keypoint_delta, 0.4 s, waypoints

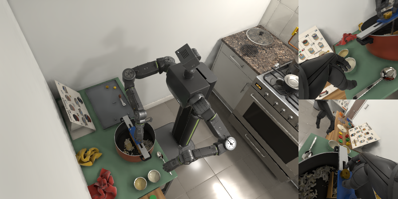R 28 1442 693, 1 100 0, -4 0 -100, 18, tips 6 17 105, 19 59 106, 6 37 59, -8 33 54, -18 33 48. L 221 1497 535, -11 97 21, 88 0 48, 35, tips 13 -15 105, 18 -63 105, 3 -63 105, -10 -64 102, -24 -66 92. Base. Camera 1620, 5 81 59, 100 -6 0

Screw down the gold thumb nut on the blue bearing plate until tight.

R500500500499500482500500518t497515499i505485498m500500500r500500499l500500500 L500500500504500502496500498t500500499i500500500m500500500r500500500l500500500 B500500500
